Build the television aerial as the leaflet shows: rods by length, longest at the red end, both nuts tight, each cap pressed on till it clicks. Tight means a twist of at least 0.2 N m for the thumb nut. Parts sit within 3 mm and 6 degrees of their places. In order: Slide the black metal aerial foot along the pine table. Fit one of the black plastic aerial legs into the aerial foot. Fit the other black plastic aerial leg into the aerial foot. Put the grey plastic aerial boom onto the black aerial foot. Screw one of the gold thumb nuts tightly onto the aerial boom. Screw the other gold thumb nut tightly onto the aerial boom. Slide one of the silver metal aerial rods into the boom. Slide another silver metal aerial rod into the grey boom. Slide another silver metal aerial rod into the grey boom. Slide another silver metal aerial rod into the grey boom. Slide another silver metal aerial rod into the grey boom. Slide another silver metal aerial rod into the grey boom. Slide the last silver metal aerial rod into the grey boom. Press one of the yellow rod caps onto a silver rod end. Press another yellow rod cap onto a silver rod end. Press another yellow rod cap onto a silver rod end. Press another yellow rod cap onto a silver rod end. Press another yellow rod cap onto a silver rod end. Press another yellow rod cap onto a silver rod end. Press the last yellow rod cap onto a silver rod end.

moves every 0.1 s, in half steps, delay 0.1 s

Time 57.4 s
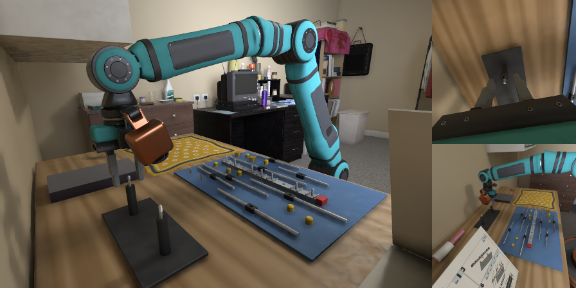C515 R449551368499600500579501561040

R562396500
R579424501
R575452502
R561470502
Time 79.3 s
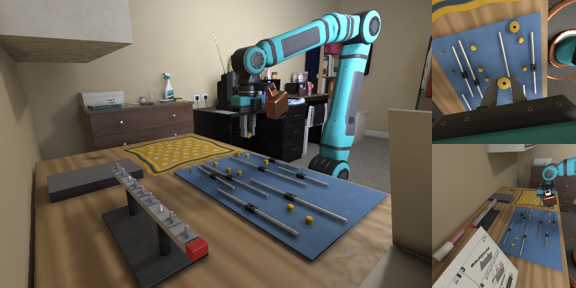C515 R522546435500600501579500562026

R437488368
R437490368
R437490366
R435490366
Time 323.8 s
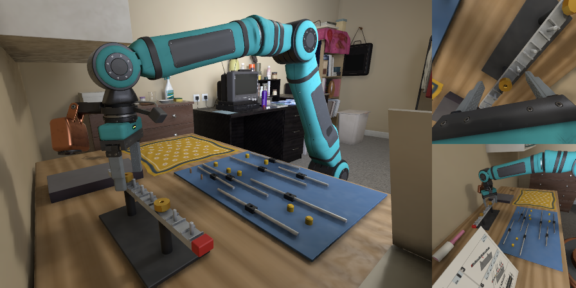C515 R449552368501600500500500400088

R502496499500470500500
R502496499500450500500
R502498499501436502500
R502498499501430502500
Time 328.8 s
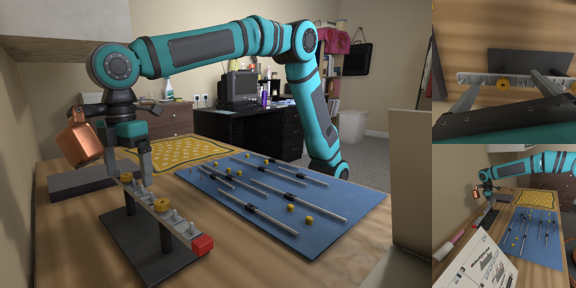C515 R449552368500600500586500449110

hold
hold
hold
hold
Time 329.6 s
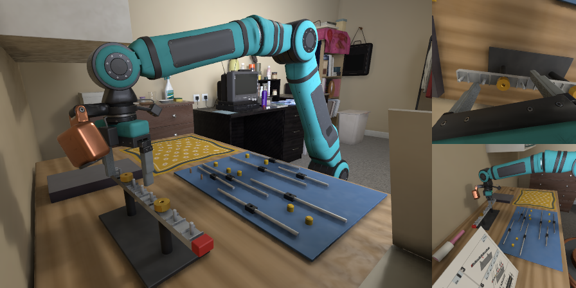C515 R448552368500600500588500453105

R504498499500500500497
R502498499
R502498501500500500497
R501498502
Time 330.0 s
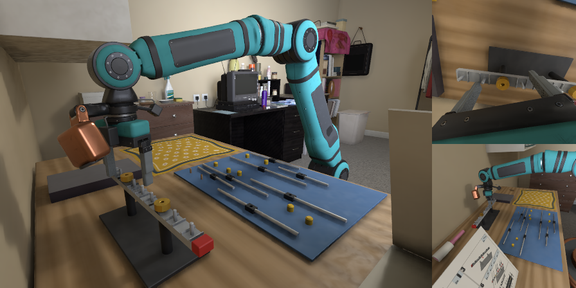C515 R449552368499600500588501453099

R501498502500500500497
hold
R502498499500502500497
hold
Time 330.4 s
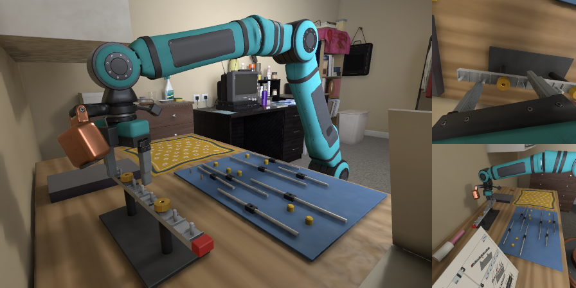C515 R448552368499600500588501453093

R502498499500500500497
hold
R502496501500500500497
hold
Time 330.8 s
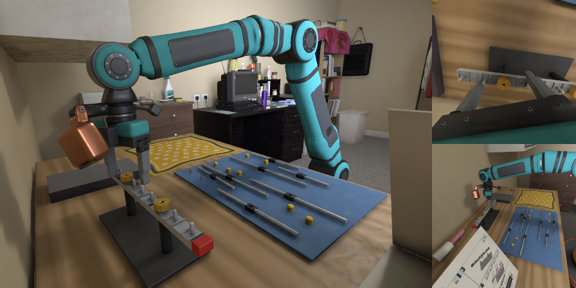C515 R448552368499600500588501453087

R502496501500500500497
hold
R502496501500500500497
hold
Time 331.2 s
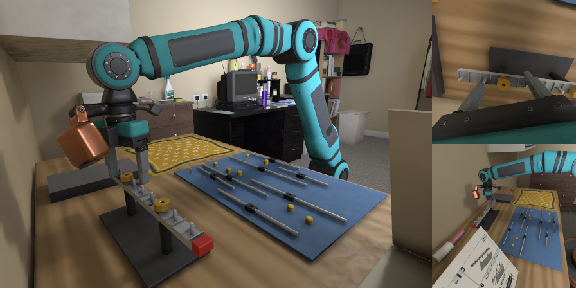C515 R448552368500600501588501453081

R504496499500500500497
hold
R504498499500500500497
hold
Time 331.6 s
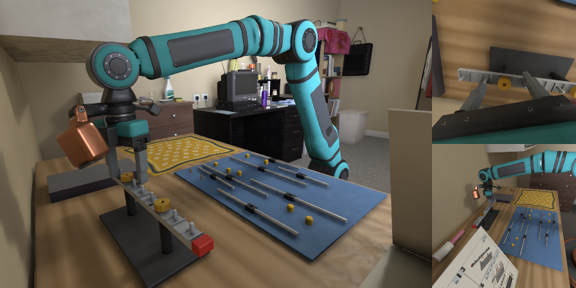C515 R448552368500600501588501453076

R504498499500500500497
hold
R504498499500500500497
R502496499
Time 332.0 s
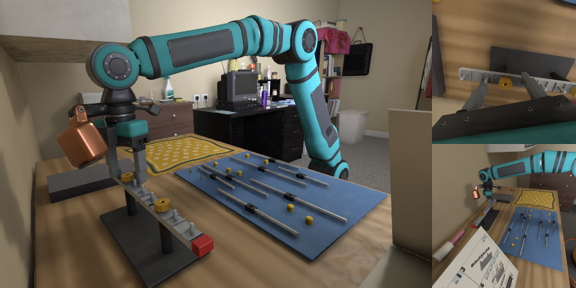C515 R448552369499600501588501453073

R502496499500500500497
hold
R504498499500502500497
hold
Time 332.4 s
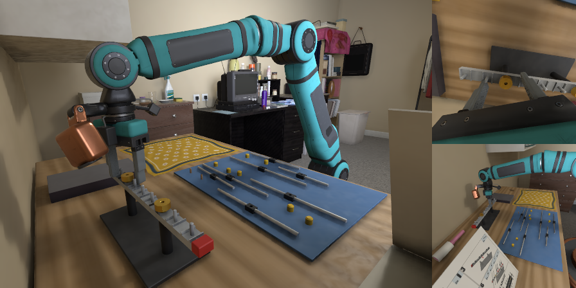C515 R448552368499600501589501454067

R502498501500500500497
hold
R502496501500500500497
hold
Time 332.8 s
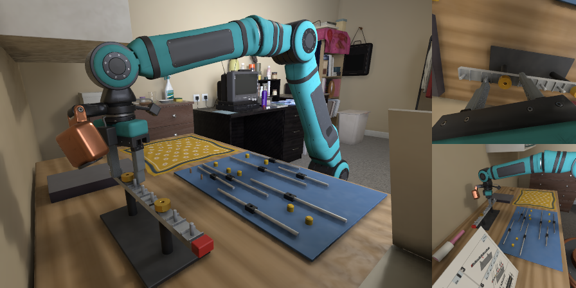C515 R448552368500600501589501454061

R502496499500500500497
hold
R502496499501500502460
R502498501501500502460
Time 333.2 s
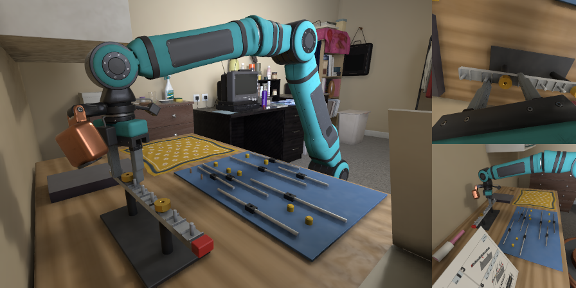C515 R448552368500600501589500454048

R502498501500500500463
R501498502
R502498499
R504498499
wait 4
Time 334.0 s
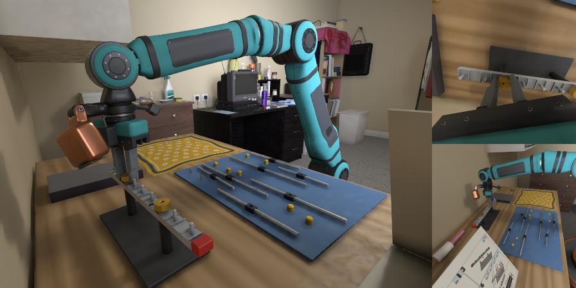C515 R448552368500600501589500454025

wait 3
R504498499501504502500
R504498499501506502500
R504498499500512500500
R504498499500516500500
R502498499500520500500
R502498499500520500500
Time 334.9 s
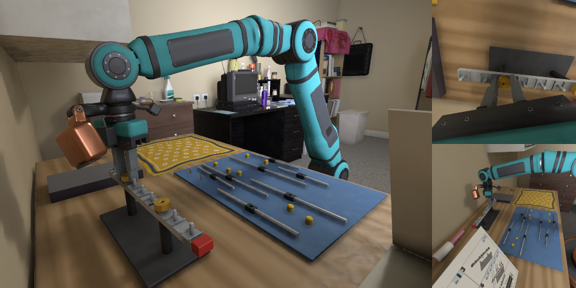C515 R448552368500600501587501450025

R502498499500518500500
hold
R502498499500510500500
R502498499500510500500
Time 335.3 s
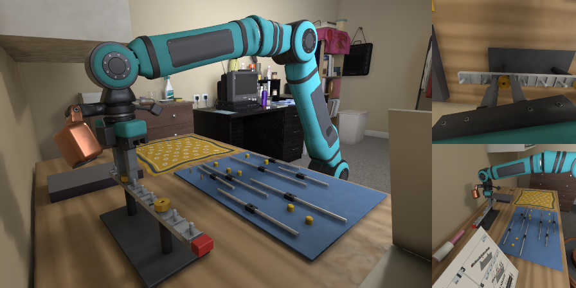C515 R448552368500600501583501444025

R502496499500500500500
hold
hold
hold
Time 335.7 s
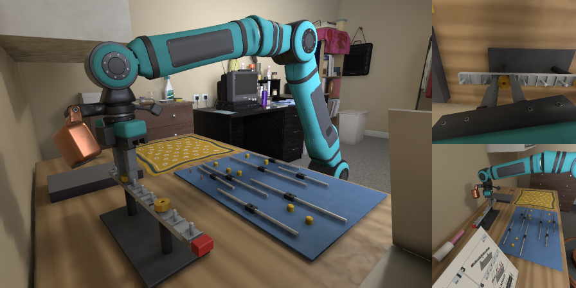C515 R448552368500600501582501443025

hold
R502496501500498500514
R502496501500498500509
hold
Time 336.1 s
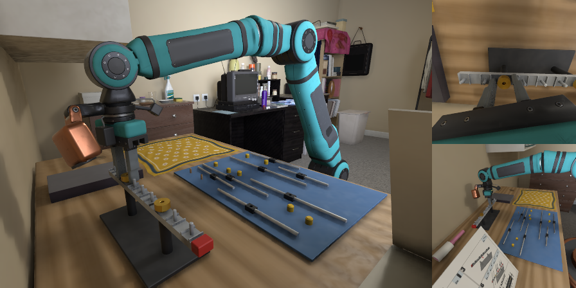C515 R448552368500600501583500444038

hold
hold
R502498499
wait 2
R504486499
R504472501
R507446502
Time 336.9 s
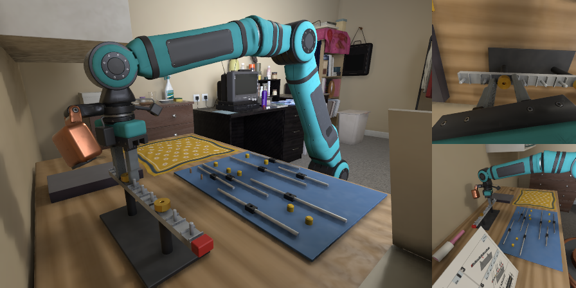C515 R448552368500600501583500444034

R515428510500496500500
R543430528500488500500
R574446550498476501500
R601472568500466500500
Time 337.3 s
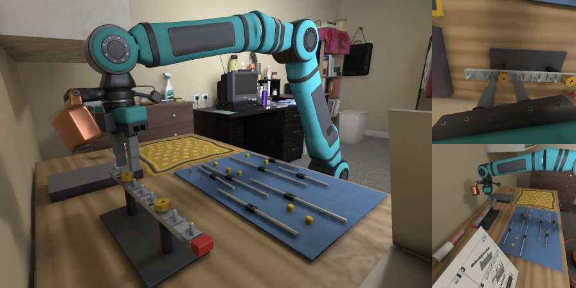C515 R450543369500600501584500445034

R615490579500458500500
R618502582500452500500
R616506583500450500500
R613508579500448500500
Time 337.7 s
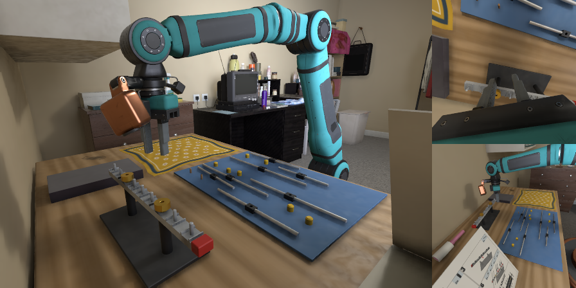C515 R465541379500600501593500463034

R608510576500448500500
R603510574500448500500
R600510572499448498500
R602510570499448498500
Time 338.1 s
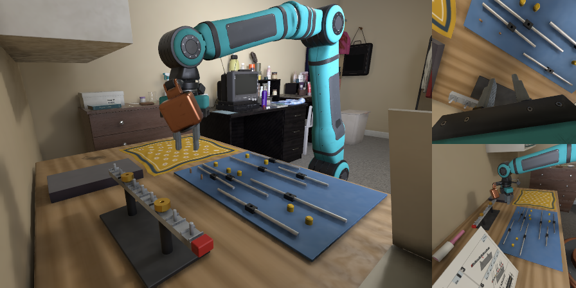C515 R481542391499600501599501489034

R604510569499448498500
R604510569500448500500
R604508571500448500500
R608508576500448500500
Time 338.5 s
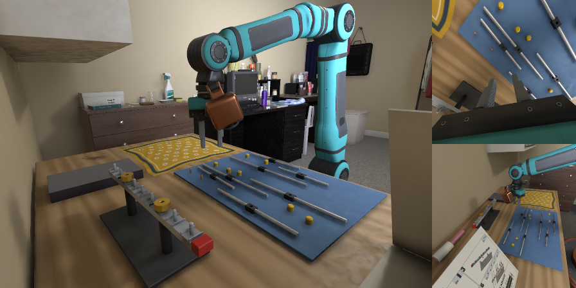C515 R496544401500600500599500516034

R611510582500448500500
R616514585499450498500
R619522586499452498500
R613540581499456498500
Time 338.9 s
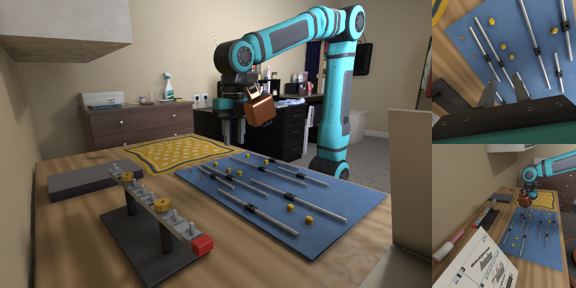C515 R512546413499600500591501542034

R603558574500462500500
R585576560502474499500
R568582546
R550572530
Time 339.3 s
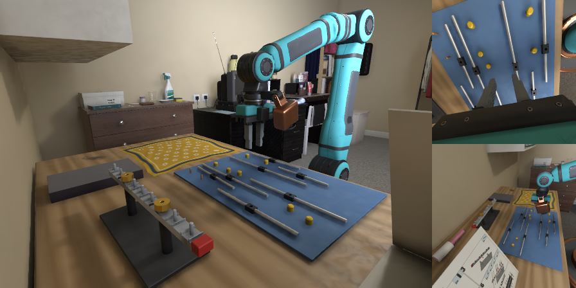C515 R528553424499600499580501560034

R534554520
R522530511
R510514506
hold
